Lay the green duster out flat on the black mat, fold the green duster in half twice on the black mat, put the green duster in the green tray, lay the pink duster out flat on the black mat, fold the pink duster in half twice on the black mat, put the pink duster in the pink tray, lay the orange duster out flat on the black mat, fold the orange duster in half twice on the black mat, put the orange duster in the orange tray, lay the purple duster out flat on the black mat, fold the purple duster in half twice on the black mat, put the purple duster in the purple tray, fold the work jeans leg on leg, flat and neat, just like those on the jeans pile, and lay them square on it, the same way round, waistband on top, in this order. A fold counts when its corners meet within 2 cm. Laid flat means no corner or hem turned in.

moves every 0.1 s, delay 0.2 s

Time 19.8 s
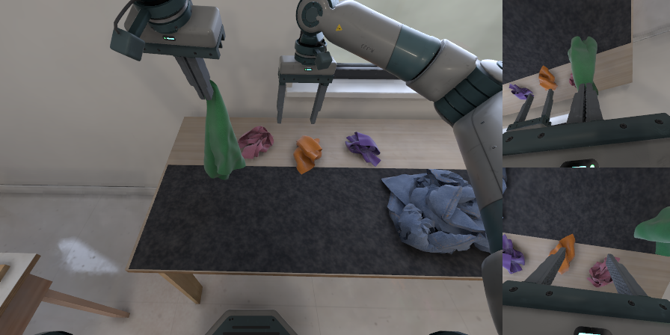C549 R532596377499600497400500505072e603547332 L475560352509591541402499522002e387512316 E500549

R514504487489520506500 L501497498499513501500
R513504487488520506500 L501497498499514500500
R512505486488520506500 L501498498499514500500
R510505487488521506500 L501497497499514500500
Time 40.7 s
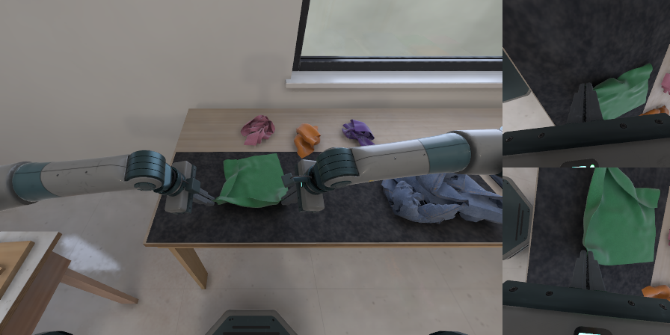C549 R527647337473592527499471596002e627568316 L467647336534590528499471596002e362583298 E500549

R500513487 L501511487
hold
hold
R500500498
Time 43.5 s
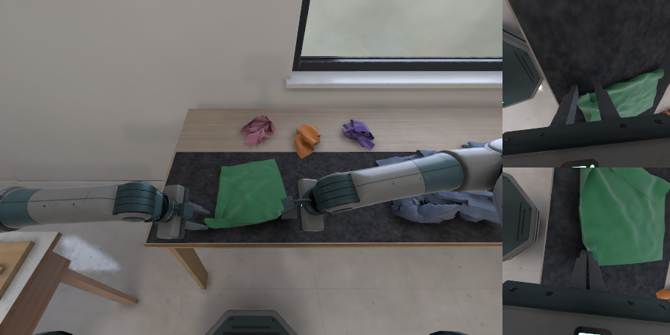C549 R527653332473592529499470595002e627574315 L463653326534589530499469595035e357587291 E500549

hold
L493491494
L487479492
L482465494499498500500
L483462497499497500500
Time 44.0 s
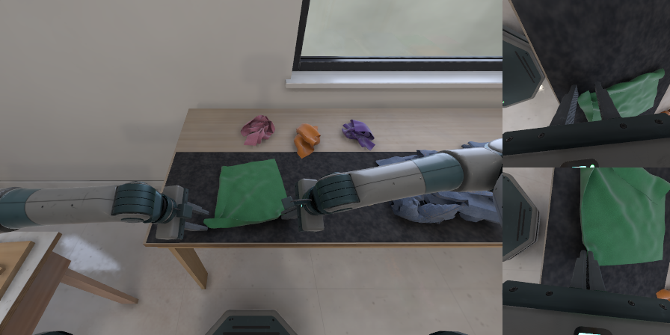C549 R527653332473592529499470595002e627574315 L461651325534589529499469595036e356585289 E500549

L488472500
hold
hold
hold
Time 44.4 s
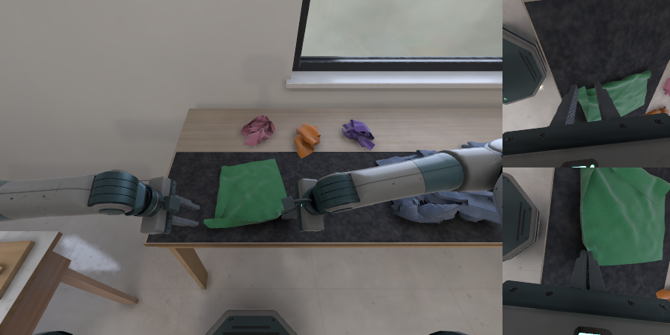C549 R527653332473592529499470595002e628574315 L457642325533590529496470595036e352578287 E500549

hold
hold
L503498506498496501500
L505497514496491501500
L509496523494486502500
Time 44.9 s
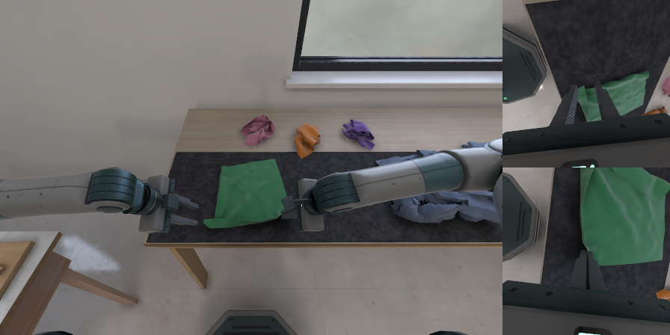C549 R527653332473592529499470595002e628574315 L457642325533590529496470595036e353578288 E500549

L511496530493482502500
L513495533492479502500
L514494534492478502500e533500539
L515493535492478502500
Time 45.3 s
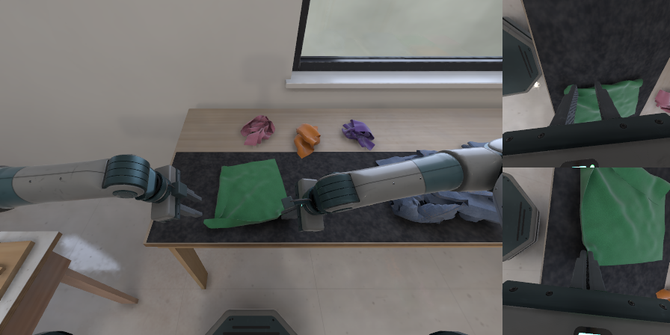C549 R527653332473592529499470595002e627574315 L460641334526592528479477595036e360579297 E500549

L515493535492478502500
L515493535492478503500
L516493535492477503500
L516492536492478503500
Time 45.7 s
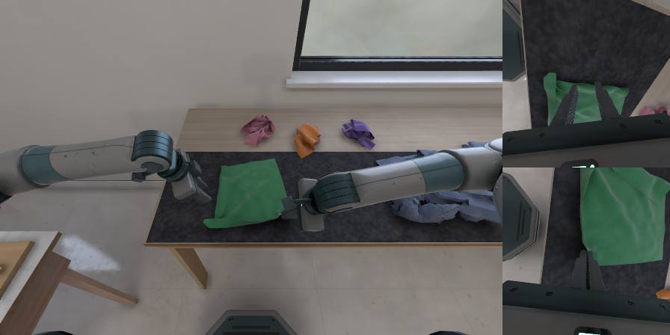C549 R527653332473592529499470595002e627574315 L464639345518595524457486589036e370578309 E500549

L517492537492478502500
L517492537492478502500
L517492537492477502500
L517493535492477502500
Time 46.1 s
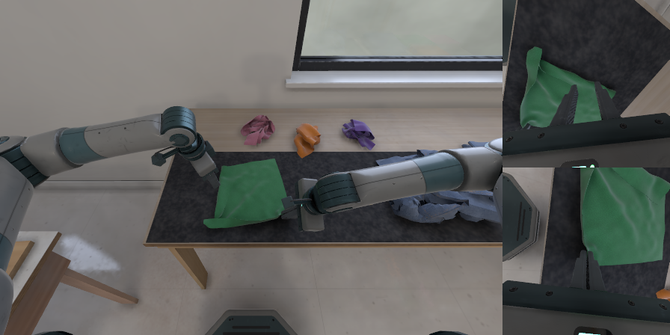C549 R527653332473592529499470595002e627574315 L469637357510598518437492577036e382578319 E500549

L517494534492478502500
L517493535492478502500
L517492536492478502500e543490522
L517492536492478503500
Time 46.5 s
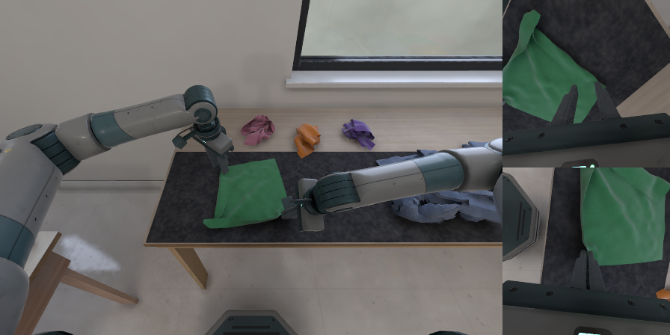C549 R527653332473592529499470595002e627574315 L474635368505599511420497560036e395576326 E500549

L516493535493478502500
L513495529494482502500
L510496521496486501500
L506497513498492501500
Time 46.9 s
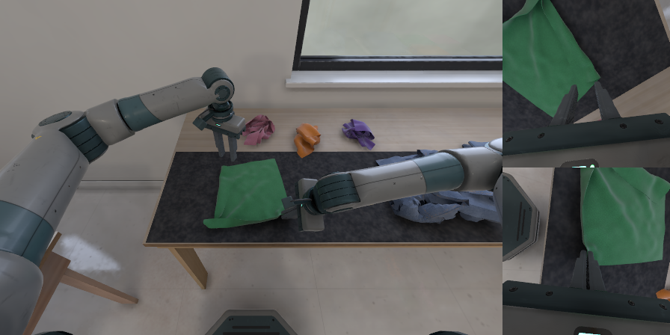C549 R527653332473592529499470595002e627574315 L479633379501600502408500540036e408573332 E500549

hold
hold
hold
L499499499
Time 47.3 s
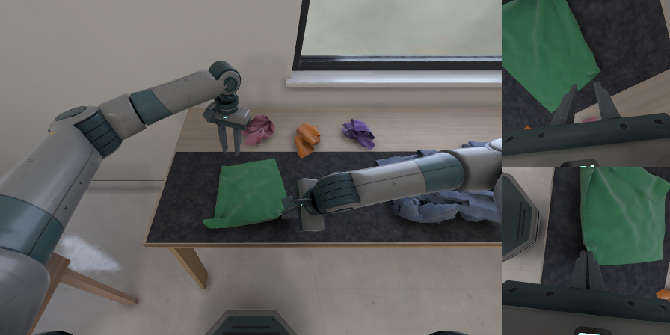C549 R527652332473592529499470595002e627574315 L481632383500600500406500534036e412572334 E500549

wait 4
L499499499
hold
hold
L498499498500504500504
L498499497500509500500
L498499496500516500500
L499500495500520500500
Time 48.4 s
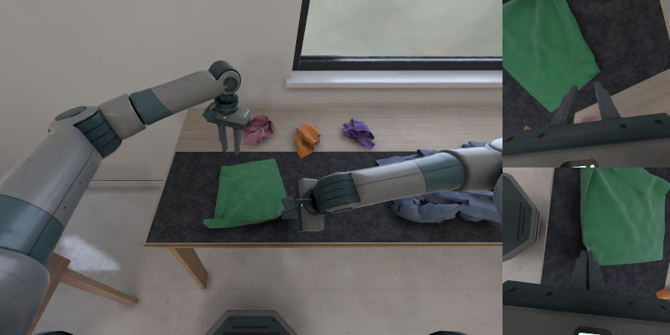C549 R527652332473592529499470595002e627574315 L481632383500600500406500535040e412572334 E500549

L499501495500523500500
L499502496500525500500
L498503496500525500500
L498504496500525500500
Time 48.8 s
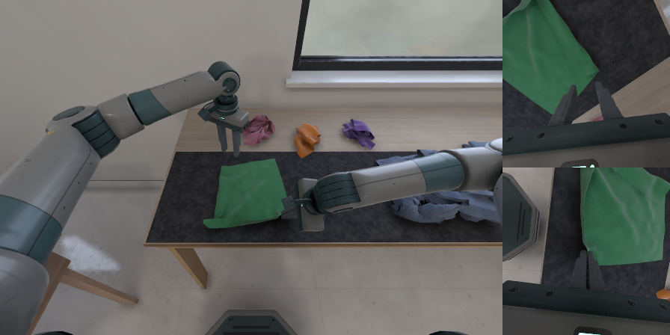C549 R527652332473592529499470595002e627574315 L480633382500600500416500554040e411572334 E500549

L498505496500525500500
L498506496500525500500
L498506496500525500500e498499499
L498507496500525500500
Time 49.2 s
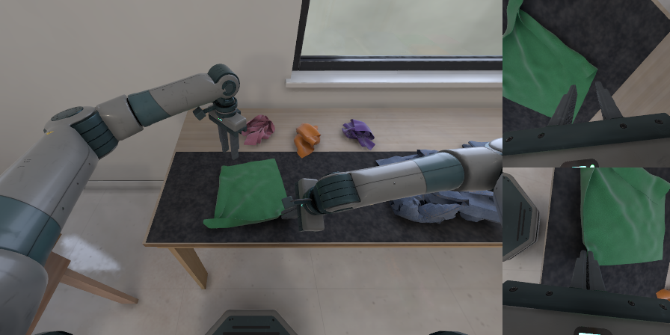C549 R527652332473592529499470595002e627574315 L480634381499600500434500575040e410572333 E500549

L498508496500525500500
L498509497500525499500
L498510498500525499500
L498511498500525500500
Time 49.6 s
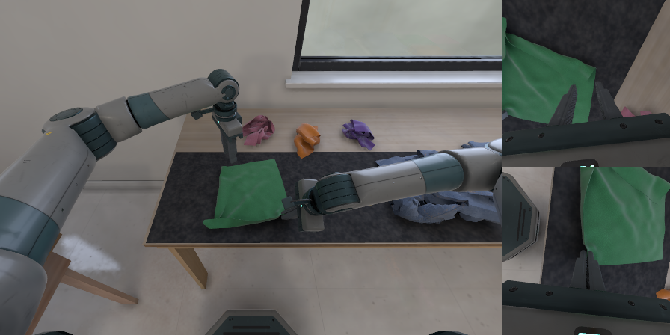C549 R527653332473592529499470595002e627574314 L480637380499600500457500590040e409573333 E500549

L498512498500525500500
L499513498500526500500
L500515498500526500500
L500518498500524500500
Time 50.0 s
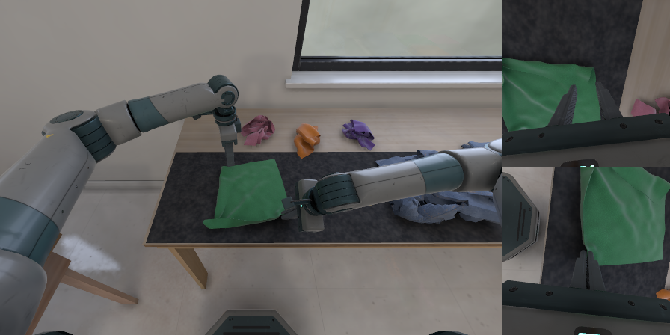C549 R527653332473592529499470595002e627574314 L479641380500600500484500599040e409574333 E500549

L500525498500519500500
L499531499500513500500
L499530499
L499524499e503511498
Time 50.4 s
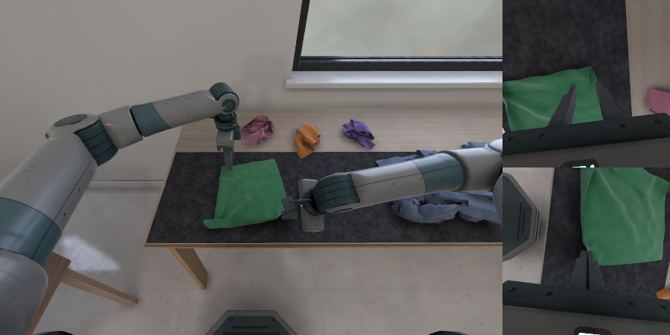C549 R527653332473592529499470595002e627574314 L479648380500600499509501600040e409578332 E500549

L500515499
hold
L500502499
hold
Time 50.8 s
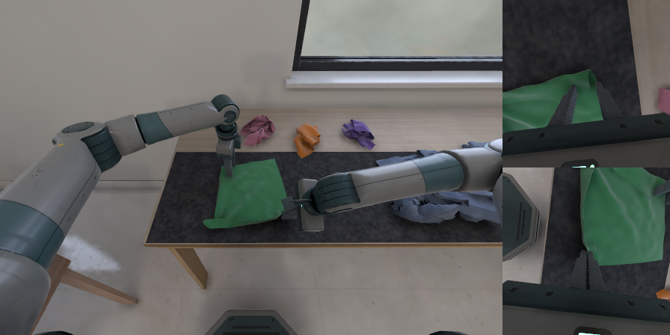C549 R527653332473592529499470595002e627574314 L479655380500600499513501599040e410580331 E500549

L499500499501500500497
L499499499500500500490
L499499499500500500505
L499499499500500500509
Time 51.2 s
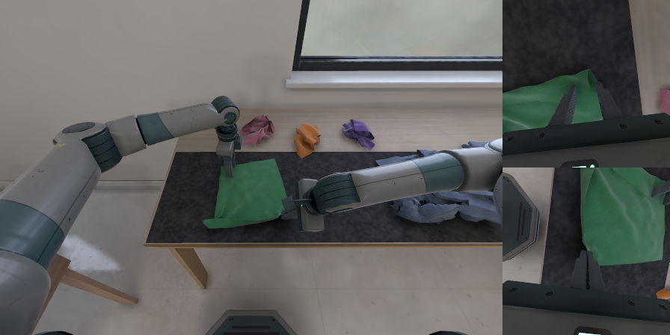C549 R527653332473592529499470595002e627574315 L479655380500600500513500599030e410580331 E500549

hold
L500499499
hold
hold
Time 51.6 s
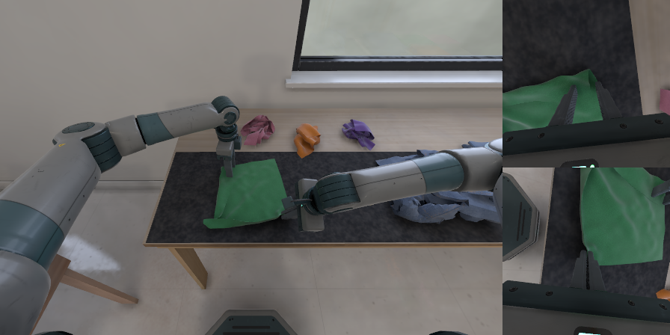C549 R527653332473592529499470595002e627574314 L479655380500600500513500599039e410580331 E500549

L500499499500500500497
L500499499500500500508
L499499499500500500497
hold
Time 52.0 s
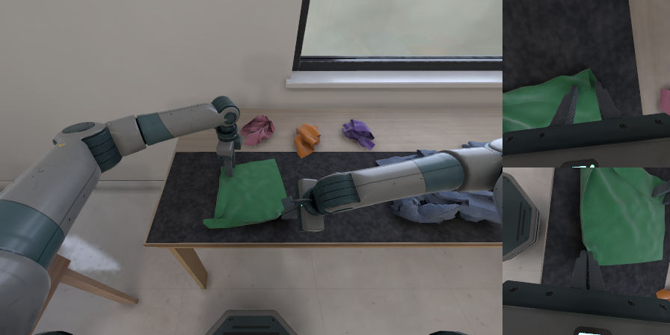C549 R527653332473592529499470595002e627574314 L479655380499600499513501599037e410580331 E500549

hold
L500499499501500499508
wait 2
L499500499500500500497
hold
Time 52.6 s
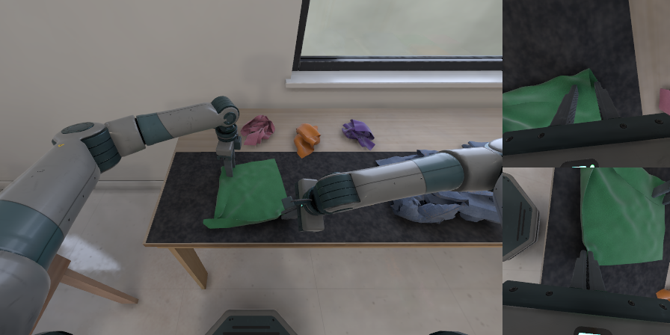C549 R527653332473592529499470595002e627574315 L479655380500600500513500599035e410580331 E500549

L499500499500500500497
hold
L500499500500500500497
hold
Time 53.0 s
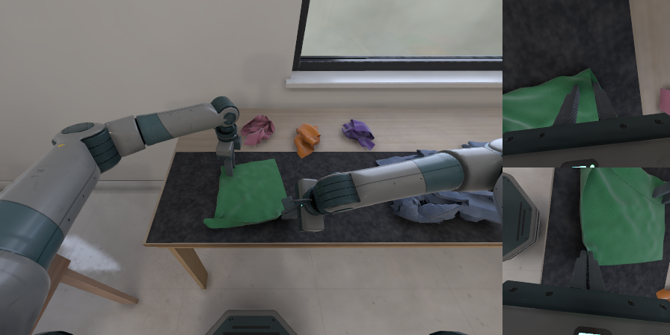C549 R527653332473592529499470595002e627574315 L479655380500600500513500599029e410580331 E500549

L500499500500500500497
hold
L499499499500500500497
hold
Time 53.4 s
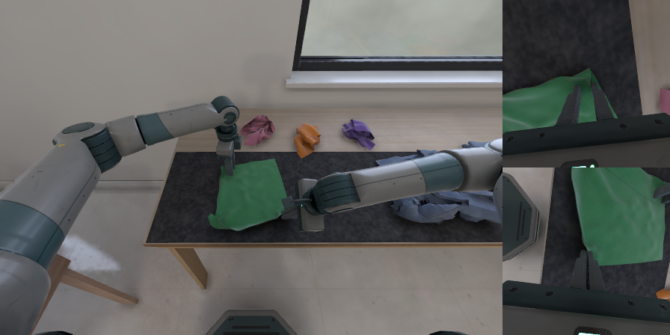C549 R527653332473592529499470595002e627574315 L479655380500600500513500599024e410580331 E500549

L499499499500500500497
hold
L500500499501500500497
hold
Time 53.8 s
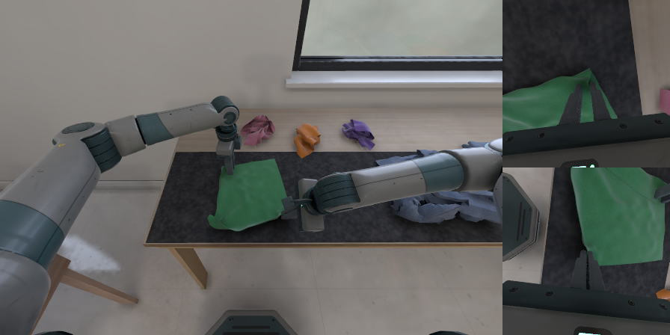C549 R527653332473592529499470595002e627574315 L479655380500600499513501599018e410580331 E500549

L500500499500500500497
hold
L500499499500500500497
hold
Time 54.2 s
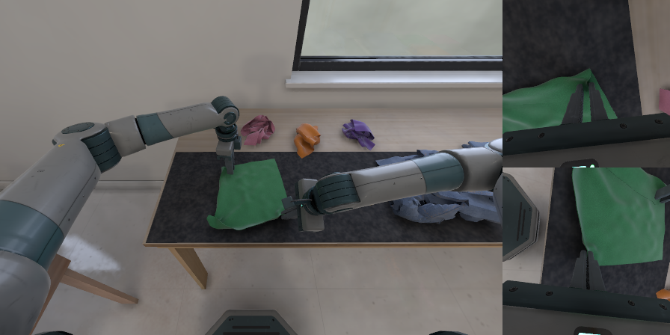C549 R527653332473592529499470595002e627574315 L479655380500600500513500599012e410580331 E500549

hold
L499500499500500500497
hold
L499501499500500500497
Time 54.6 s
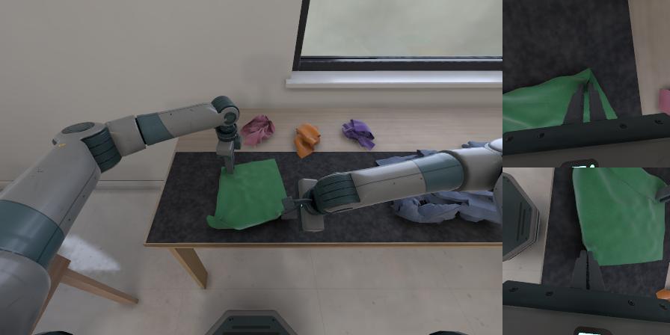C549 R527653332473592529499470595002e627574315 L479655380500600500513500599004e410580332 E500549

hold
hold
L498495499500500496500
L496490498499500492500
L493485499498500487508
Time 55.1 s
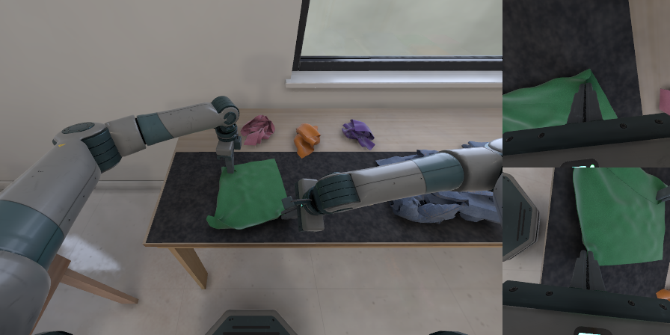C549 R527653332473592529499470595002e627574315 L479655380500600500513500599002e409580331 E500549

L492482498498500483500
L490480499497500481500
L489481498497500479500
L488483499497500479500
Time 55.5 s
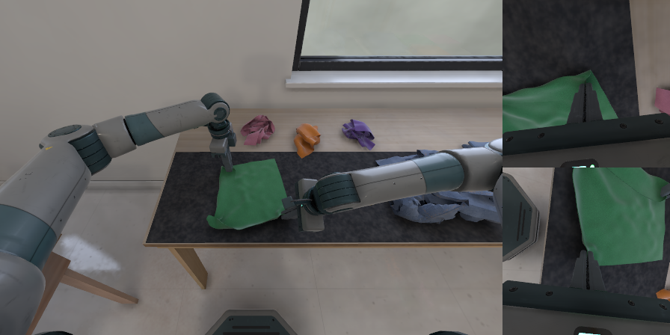C549 R527653332473592529499470595002e627574314 L477651379513599498513500599002e400581327 E500549

L488486500498500479500
L487490501498499479500
L487493502498499479500
L485496502498498479500
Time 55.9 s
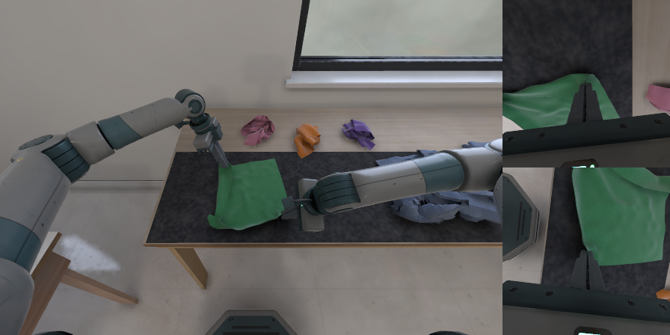C549 R527653332473592529499470595002e627574315 L474647380535594495513500599002e389584321 E500549

L485498502498498479500
L484500503498497479500e482517480
L482501503498497480500
L480503505498497480500
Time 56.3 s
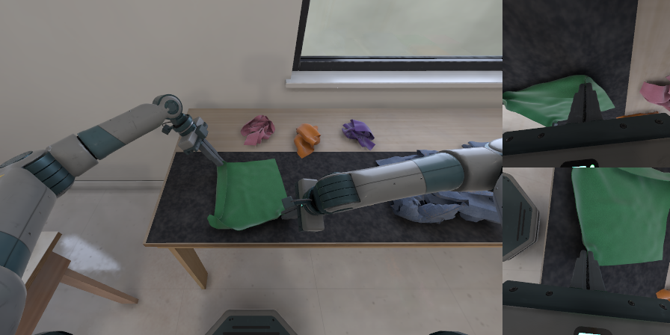C549 R527653332473592529499470595002e627574315 L469646380555583494511500599002e382590314 E500549

L477505507498497480500
L476510508499498485500
L475514509499499490500
L480515508
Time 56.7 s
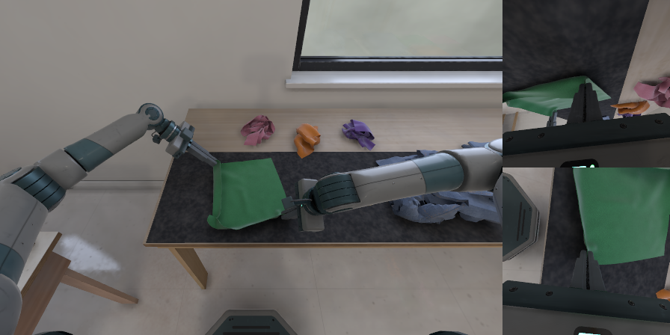C549 R527653332473592529499470595002e627574315 L463647382572569494508500600002e379596308 E500549

L485513506
L492508503
L496503502501499501500
hold
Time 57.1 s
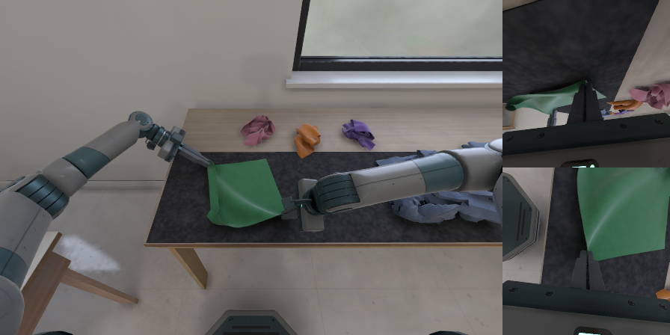C549 R527653332473592529499470595002e628574315 L457652385577564494508500600002e380598308 E500549

hold
L500499499500500500500
hold
hold
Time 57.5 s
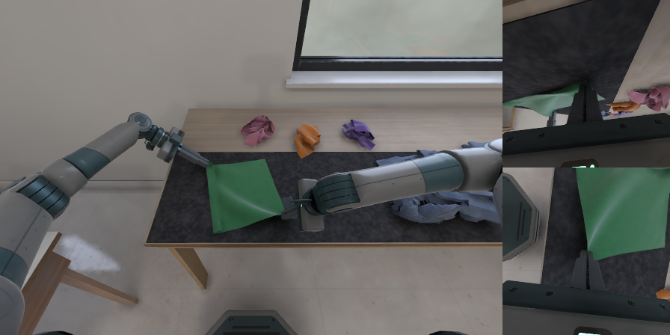C549 R527653332473592529499470595002e627574315 L456652385576565495507500600002e380598308 E500549

hold
L500499499
hold
L501499499
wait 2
L500499499500500500528
hold
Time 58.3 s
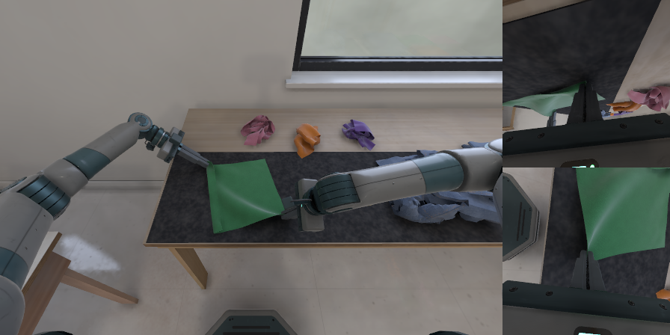C549 R527653332473592529499470595002e627574315 L456653385576564494507500600002e380599308 E500549

hold
hold
hold
hold
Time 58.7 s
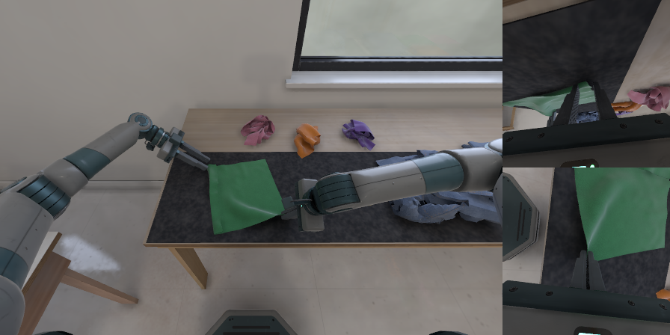C549 R527653332473592529499470595002e627574315 L456653385576564494507500600030e380599308 E500549

L492495499
L483491499
L478485499500497504500
L480481498500495509500
L485479497500492514500
L490478495500490517500
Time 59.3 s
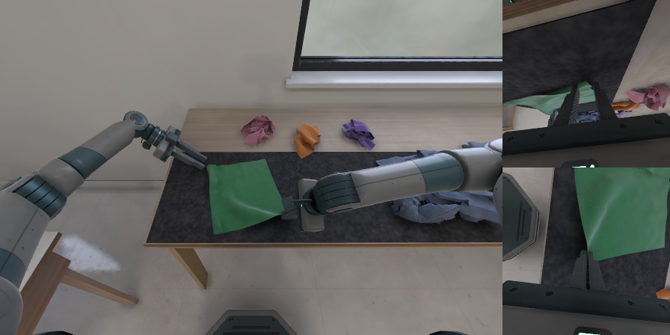C549 R527653332473592529499470595002e628574314 L451650385575566495506500600030e376596306 E500549

L492478493499489518500e482470499
L494478490499489519500
L495478488499489519500
L495479486499490519500
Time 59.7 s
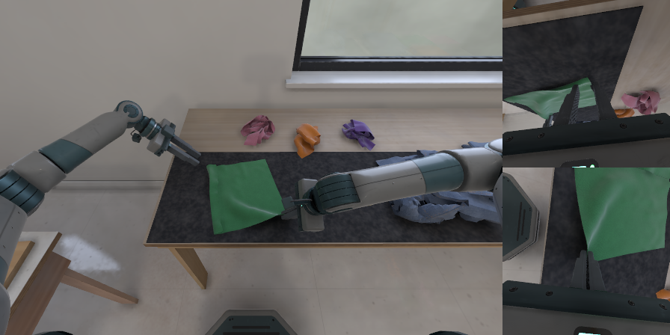C549 R527653332473592529499470595002e628574315 L448643384562578502495501600030e370587305 E500549

L496481487499491515500
L496485489499493512500
hold
L499495496500498504500
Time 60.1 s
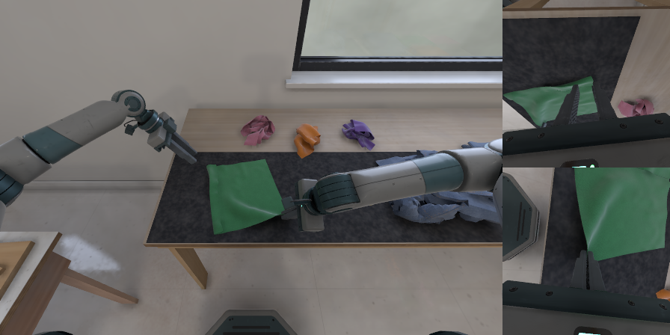C549 R527653332473592529499470595002e627574315 L446637380546589507484500599030e367580305 E500549

hold
hold
hold
hold
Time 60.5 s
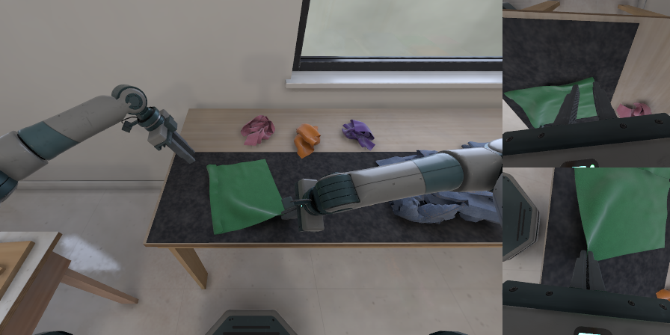C549 R527653332473592529499470595002e628574315 L446636379541591508481500598030e367578306 E500549

hold
hold
L501499498
hold
hold
L501499499
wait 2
R500498500500500500524
R500497500
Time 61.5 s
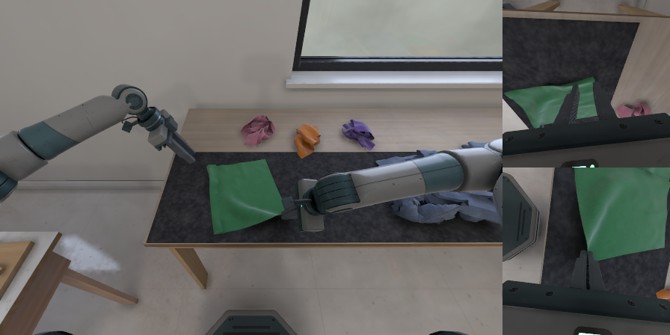C549 R527653332473592529499470595002e628574315 L446636379541591508481500598030e367579306 E500549

R500496500
hold
R501498499
hold
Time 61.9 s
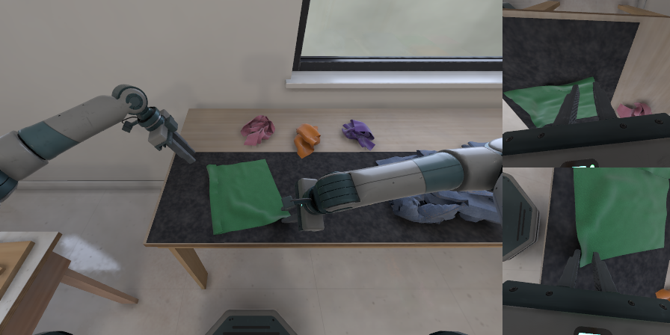C549 R527652332473592529499470595026e627574315 L446636379541591508481500598030e367579306 E500549

hold
hold
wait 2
R507489496 L509497501500504501510
R513480494500501500500 L518495504500508503500
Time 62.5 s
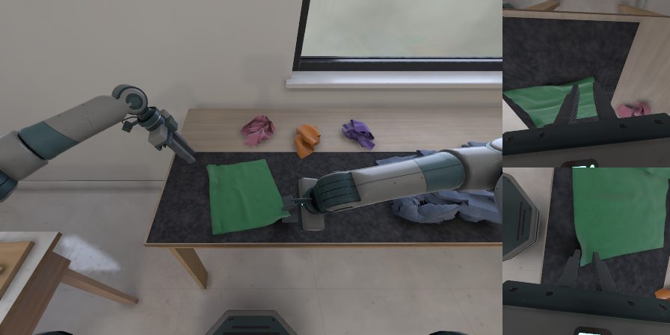C549 R527652332473592529499470595026e628574315 L446636379541591508481500598030e367579306 E500549

R515475494498505500500 L531493507501514505500
R513478495495509499500 L539492509501518507500
R508483497492514498500e496484508 L543491510502521508500
R505487499490517498500 L543491511502522509500
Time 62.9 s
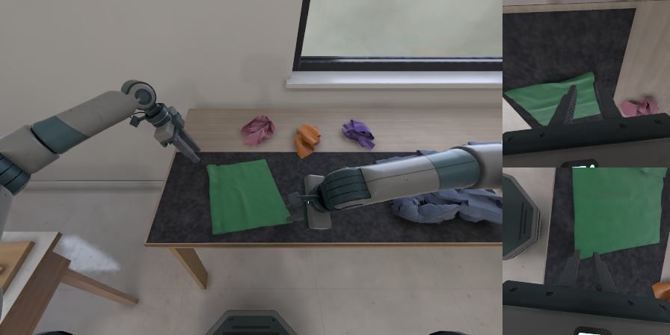C549 R531646331475593528503472596026e631570313 L454635381538592504494499600040e374578313 E500549

R503490500489519497500 L542494511502522509500
R502492501488520497500 L541496510502522509500e553487533
R502493503488521497500 L541497509503522509500
R502495503488521497500 L540499508503522509500
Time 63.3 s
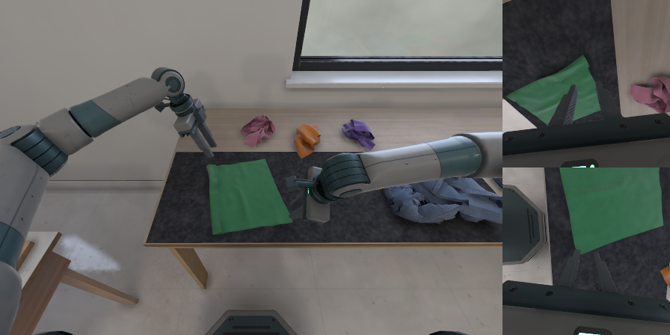C549 R532643331482596522521482596026e628566316 L467632385529596497518498598040e390574324 E500549

R501496504489521498500 L539499507503522508500
R501497503489521498500 L536500507502522508500
R500498502489521498500e489496509 L535500507502522508500
R499498501490521498500 L534500506503523508500
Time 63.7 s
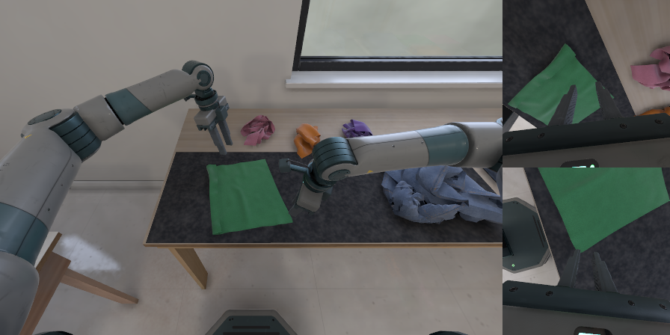C549 R533642332488599512543494590026e624565319 L479633388519598493541498591040e406571332 E500549

R499498501492522498500 L533499505503523506500
R499498500494523498500 L533500504504523505500
R498499500496523498500 L532502504504523503500
R497500500497524498500 L532505504505524503500
